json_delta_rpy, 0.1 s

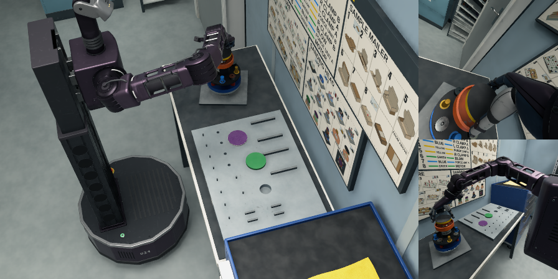R 518 80 207, 0 0 -100, 56 83 0, 79, tips 12 -8 104, 20 87 105, 5 81 105, -8 33 56, -18 33 50. Base. Camera 131 -1399 1577, 12 61 -78, 96 -28 -7

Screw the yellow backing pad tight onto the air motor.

{"arm": {"position": {"x": -0.4, "y": 1.0, "z": 0.5}, "rotation": {"roll": 0.0, "pitch": 0.1, "yaw": -7.7}, "grip": 0.97, "middle": {"middle_x": 0.0, "middle_y": -2.2, "middle_z": -0.3}}}
